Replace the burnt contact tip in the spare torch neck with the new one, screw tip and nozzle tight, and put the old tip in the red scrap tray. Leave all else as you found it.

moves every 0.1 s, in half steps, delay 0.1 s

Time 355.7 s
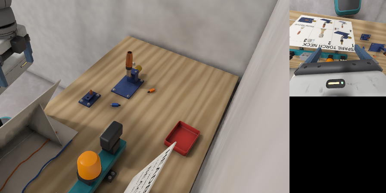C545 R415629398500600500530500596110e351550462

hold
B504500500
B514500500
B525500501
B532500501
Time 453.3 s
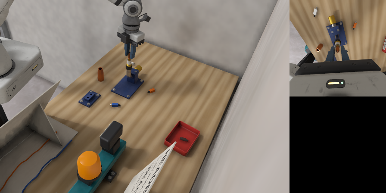C545 R496670483500600499588500453020e413569476

R498502501500372500500
R499500498500370500500
R499498498500370500500
R499498498500370500500
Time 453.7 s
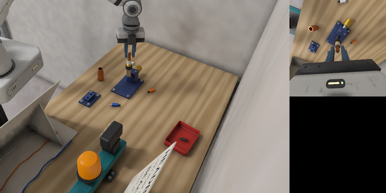C545 R496670483501600500592499539020e413569476

R500500500501372502500
R502498499501372502500
R502498499500372500500
R499498498500370500500
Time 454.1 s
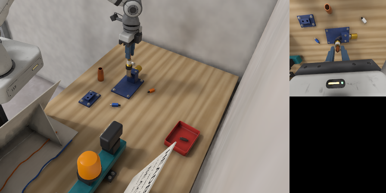C545 R496670483500600501528499596020e413569476

R500500500500370500500
R500500500500370500500
R500500500500372500500
R498498501500372500500
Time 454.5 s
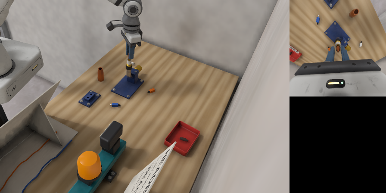C545 R495670483500600501442499582020e413569476

R500500500500370500500
R500500500500370500500
R499500498500372500500
R500500500500372500500
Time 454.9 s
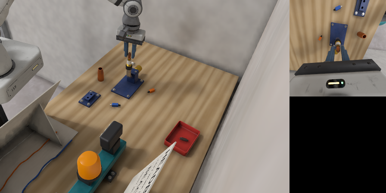C545 R495670482499600500400499496020e413569476

R500500500500370500500
R500500500500370500500
R500500500502372499500
R500500500502380499480
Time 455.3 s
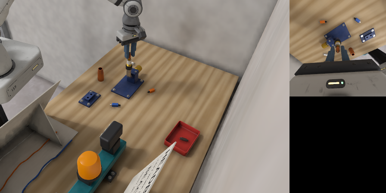C545 R495670482499600500441500420020e413570476

R500500500500420500500
hold
R498500501500494500500
hold
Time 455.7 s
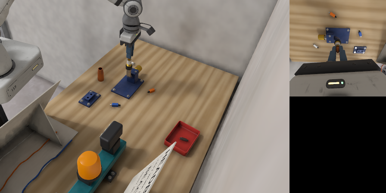C545 R496670482500600500463500407010e413570476

hold
R497500500500508500500
R497500500500550500500
R499500498500596500500
R497500500500624500500
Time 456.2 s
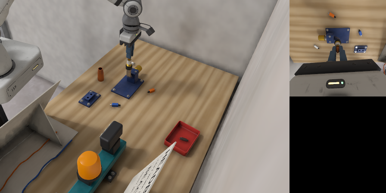C545 R496670482500600500444500417010e413569476

R497500500500630500500
R498500501500630500500
R498500501500628500500
R498500501500628500500
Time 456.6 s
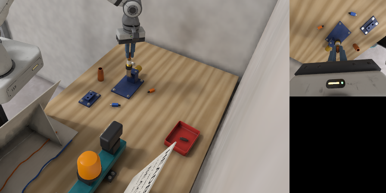C545 R495670482500600500400500491010e413569476

R498500501500630500500
R500500500500630500500
R501498502500630500500
R500498500500628500500
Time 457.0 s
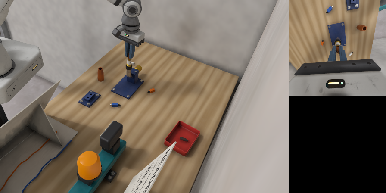C545 R495670483500600500431500572010e413569476

R500498500500628500500
R502498499500628500500
R503500500500630500500
R502500499500630500500
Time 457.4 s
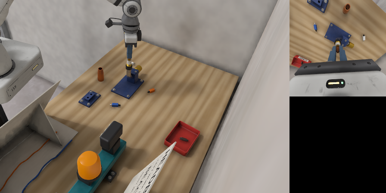C545 R495670483500600500512500599010e413569476

R502500499500630500500
R502500499500630500500
R500500497500628500500
R500500497500628500500
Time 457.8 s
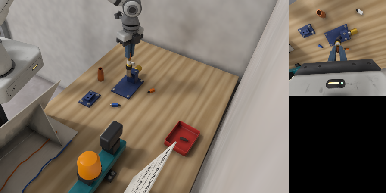C545 R495670483501600500590500543010e413569476

R500500497500630500500
R500500497500630500500
R499498498500630500500
R499498498500628500500
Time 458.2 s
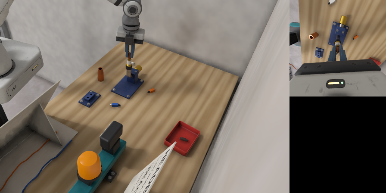C545 R496670483500600500590500456010e413569476

R499498498500620500515
R499498498500580500510
R499498498500534500500
hold
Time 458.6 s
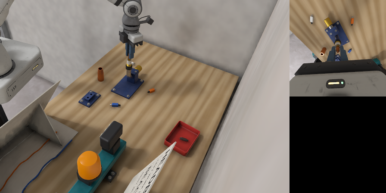C545 R496670483500600500552500414020e413569476

R500500500500500500500
hold
hold
R500500500500450500500
R501500502500400500500
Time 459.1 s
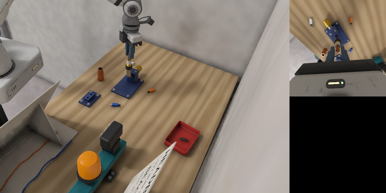C545 R496670483500600500560500420020e413569476

R500500500500372500500
R500500500500372500500
R499500498500372500500
R500500500500372500500
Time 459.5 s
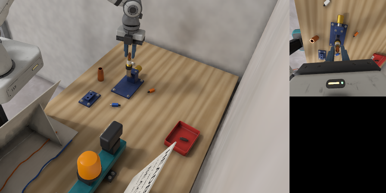C545 R496670483501600500600499506020e413570476

R498500501500370500500
R498500501500370500500
R498500501500370500500
R500500500500372500500
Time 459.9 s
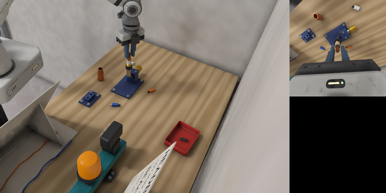C545 R496670483501600500566499575020e413569476

R500500500500372500500
R500498500500370500500
R499500498500370500500
R499500498500372500500
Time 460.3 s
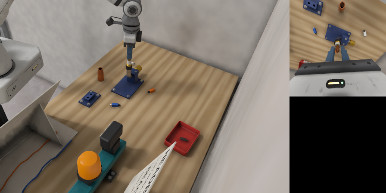C545 R495670483500600501483499599020e413569476

R497500500500372500500
R498500501500370500500
R498500501500370500500
R500500500499370498500
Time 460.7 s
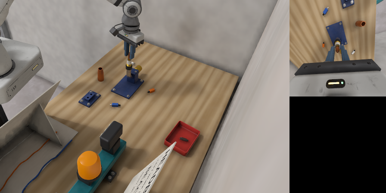C545 R495670483499600501413499549020e413569476

R500500500499372498500
R500498500500372500500
R500498500500372500500
R500498497500370500500
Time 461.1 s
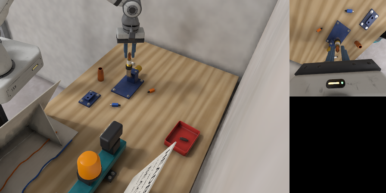C545 R495670483499600500407500463020e413569476

R499500498500370500500
R500500500500378500480
R501502502500420500500
hold
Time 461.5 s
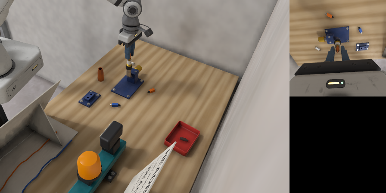C545 R495670482499600500460499408017e413570476

hold
hold
hold
R498498501500508500500
R497498500500550500500
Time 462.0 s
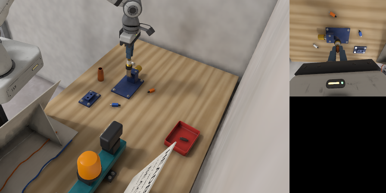C545 R495671482499600500461499408011e413570476

R497498500500596500500
R497498500500622500500
R497498500500628500500
R497498500500630500500
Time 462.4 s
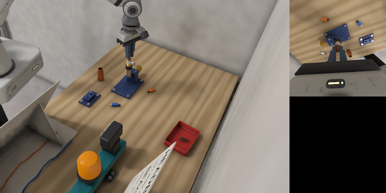C545 R495671483499600500414500449011e413569476

R497498500500630500500
R497498500500630500500
R497498500500630500500
R498498501500630500500
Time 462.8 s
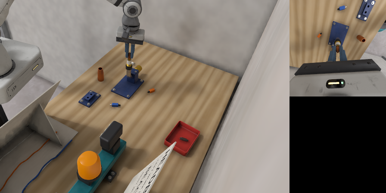C545 R495671483500600501411500545011e413569476

R498498501500630500500
R500498500500630500500
R500498500500630500500
R500498500500628500500
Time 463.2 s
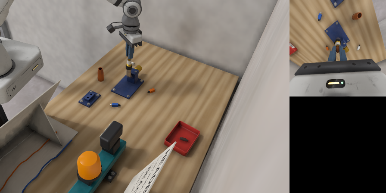C545 R495671483500600501469500595011e413569476

R501498502500628500500
R501498502500628500500
R501498502500630500500
R501498502500630500500
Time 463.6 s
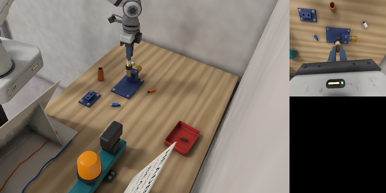C545 R496671483500600500554500584011e413570476

R501498502500630500500
R501498502500628500500
R500498503500628500500
R500498503500630500500
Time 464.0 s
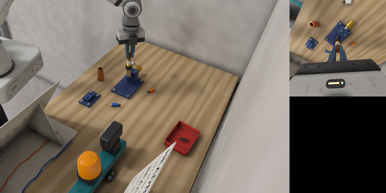C545 R496671483500600500600500500011e413570476

R498498501500630500500
R498498501500628500500
R498500501500620500514
R498500501500580500510
